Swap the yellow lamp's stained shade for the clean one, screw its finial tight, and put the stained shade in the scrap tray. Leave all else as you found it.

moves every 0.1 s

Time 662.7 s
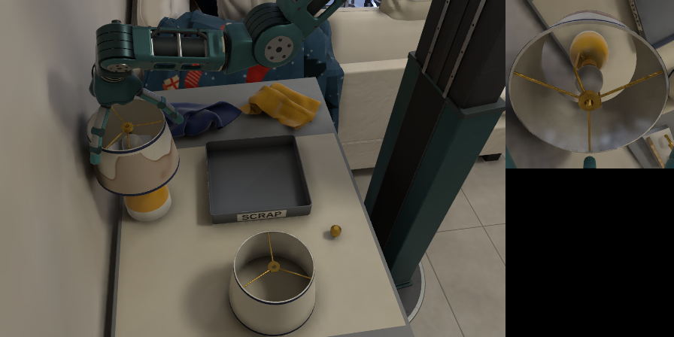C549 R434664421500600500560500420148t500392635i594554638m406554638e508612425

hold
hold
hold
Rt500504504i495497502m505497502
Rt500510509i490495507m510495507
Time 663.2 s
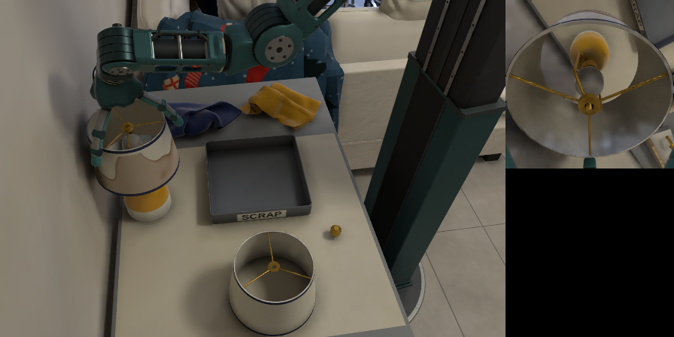C549 R434665421500600500560500420148t500394637i591552640m409552639e508612425

Rt500512510i489494508m511494508
Rt500512508i490494508m510494508
Rt500511507i489494508m511494508
Rt500510506i489494507m511494507
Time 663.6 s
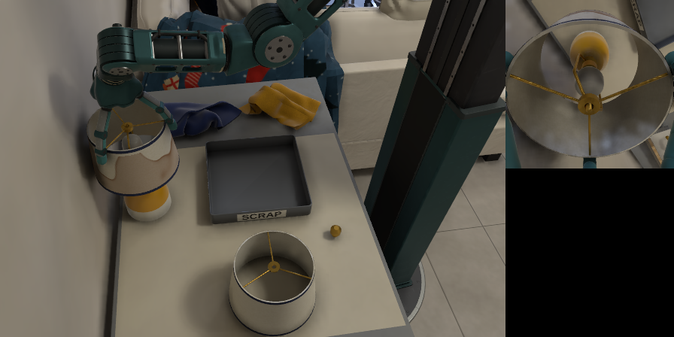C549 R434665421500600500560500420148t500408648i579546648m421546649e508612425

Rt500508505i490494505m510494505
Rt500499500i499499501m501499501
R500501500t500499498i495497502m505497502
Rt500504500i490494504m510494504
Rt500507502i486492505m513492505
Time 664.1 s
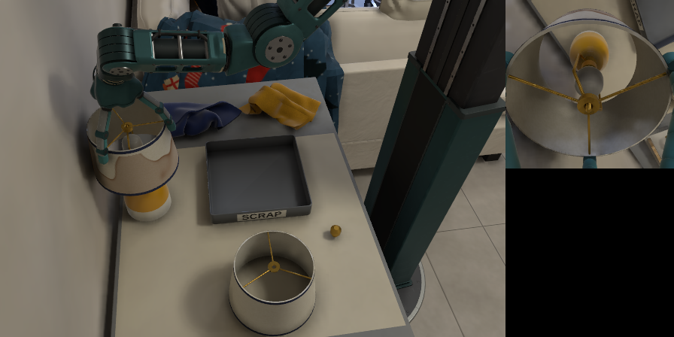C549 R434665421500600500560500420148t500409648i577544650m424544650e508612425

Rt500507503i488493505
hold
Rm510493504
Rm510493504
R499497500m510493504
R499486500i489493504m510493504
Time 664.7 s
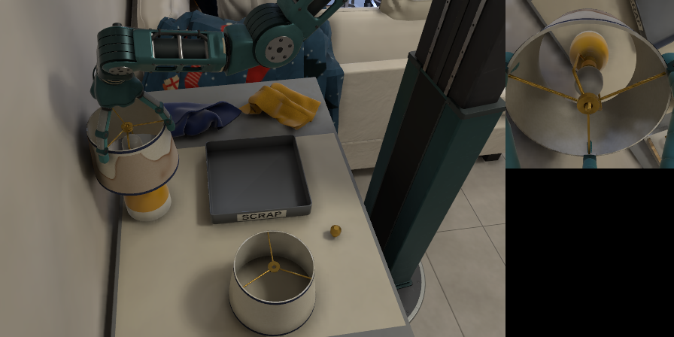C549 R434664421500600500560500420148t500410649i576544650m425544650e508612425

R500472500t500507502i490493504m510493504
R504457500i490493504m510493504
R507448501i490493504m509493504
R508444501i490492504m509493504
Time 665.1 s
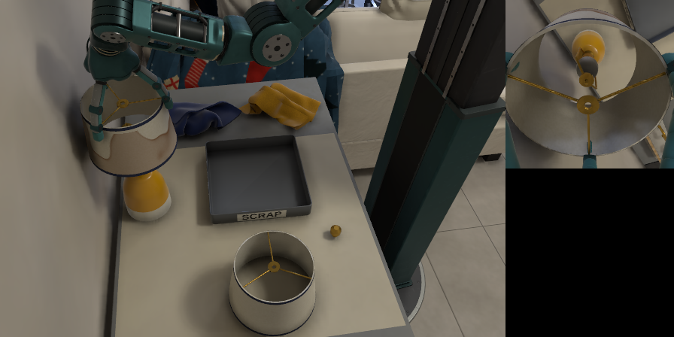C549 R435647421499600500560500420148t500410648i576544650m425543650e507611425

R507447501i490492504m509493504
R504455502i491492504m509492504
R505465509501500499500i491492504m509492504
R509473524i491492504m509492504
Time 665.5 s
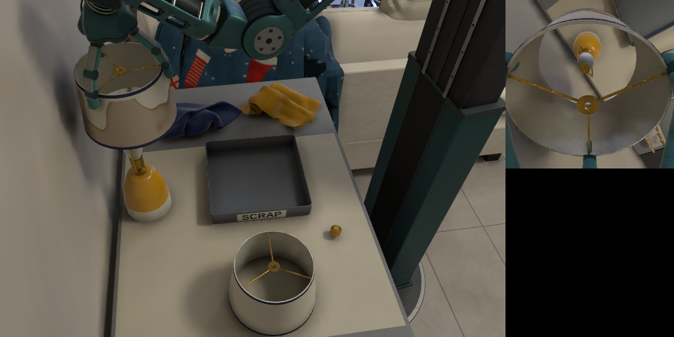C549 R438630424500600500560500420148t500410648i576544650m425543650e503607424

R516482539i491492504m509492504
R524491551500501500500i491492504m509492504
R531500555500502499500i491492504m508492504
R536510551500503499500i492492504m508492504
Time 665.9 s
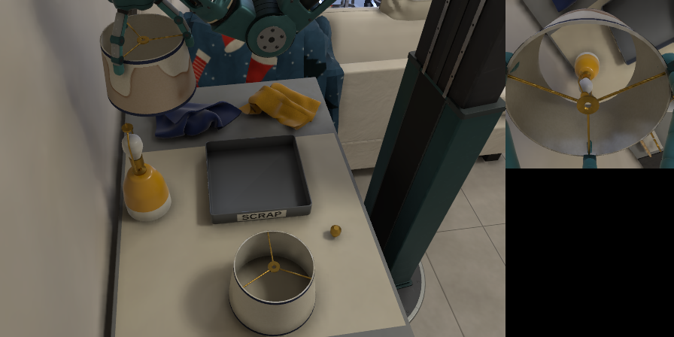C549 R448627444500600500559500419148t500410648i576544650m425543650e506612434

R540522541500504499500t500508503i492492504m508492504
R546534527500505500500i492492504m508492504
R549542513500506500500i492491504m508492504
R550547499501507500500i492491504m508492504
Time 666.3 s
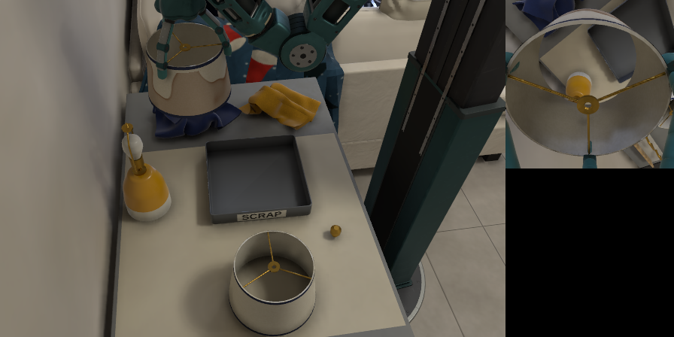C549 R467641454499600500552500415148t500410648i576544650m425544650e523625440

R548549490501509499500i492491504m508492504
R545551483500510499500i492491504m508492504
R542552480500512499500i492491504m507491504
R541553480500513499500i492491504m507491504
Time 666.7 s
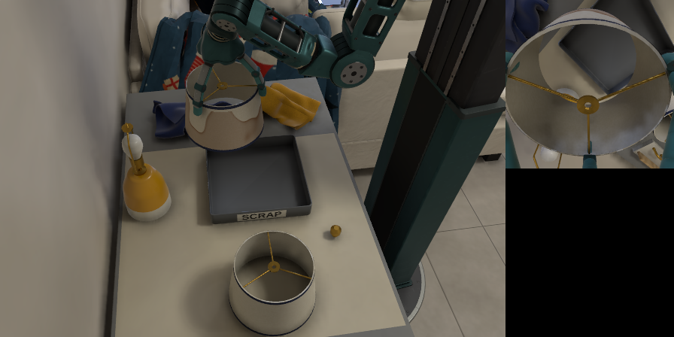C549 R485662447500600500539500408148t500410648i576544650m424544650e547635439

R538552481500513500500t500509503i493491504m507491504
R536550483500511500500i493491504m507491504
R530543486500509500500i493491504m507491503
R522533491499506499500i493491504m507491503
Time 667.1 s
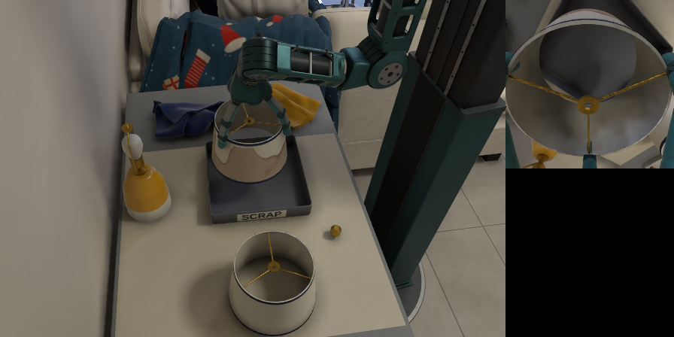C549 R499682441500600501525501403148t500411649i576544650m425544650e565637441

R513521494499504499500i493491504m507491503
R505509497i493491504m506492504
R501502499i493491504m506492504
Ri493491504m506492504
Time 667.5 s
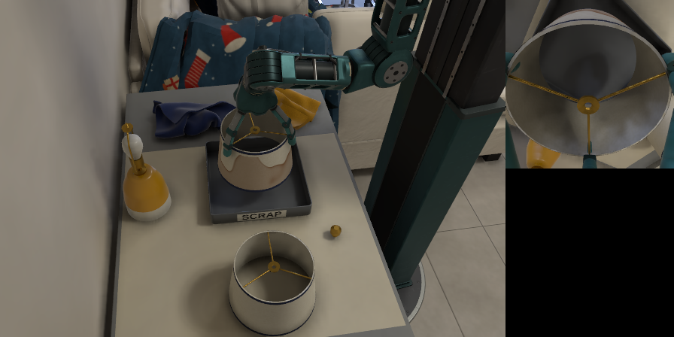C549 R501686440500600500522500403148t500411649i576544650m424544650e567637442

Ri493491504m507491504
R501503500t500509504i493491504m507491504
R502512499i493491504m506491504
R503522499i493491504m506491504
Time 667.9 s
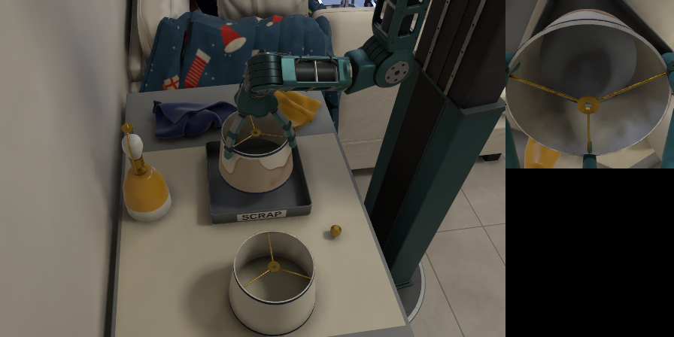C549 R502689439501600500522500403148t500411649i576544650m424544650e568637442

R502531499500500501500t500509503i493491504m506491503
R501534499i493491504m506491503
R500529500i493491504m506491503
R500519500i493491504m506491503
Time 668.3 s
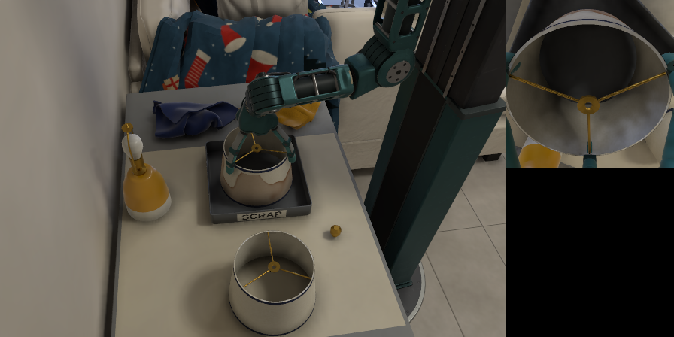C549 R502702439500600500522500403148t500411649i576544650m424544650e569637442

R500509500i493491504m506491504
Rt500508503i493491504m506491504
Ri493491504m506491504
Ri493491504m506491504
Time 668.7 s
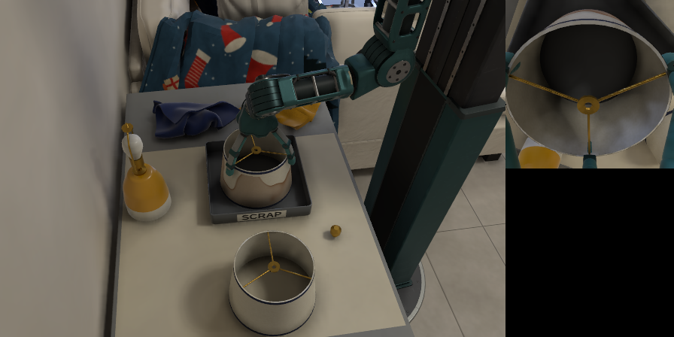C549 R502703439499600499522499403148t500411649i576544650m424544650e568637442

Rt500505502i496495502m504495502
R501501500t500501500i499499500m501499500
Rt500499500i501500500m499500500
Rt500499499i501501499m499501499
Rt500498499i502501499m498501499
Rt500498498i502501498m498501498
